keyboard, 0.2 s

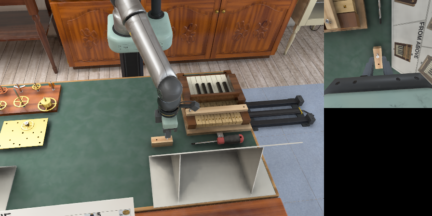R 38 812 572, 0 100 0, 12 0 -99, 22. Base. Camera 891, 2 76 65, 100 -2 0

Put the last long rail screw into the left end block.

> d1 f8 w1
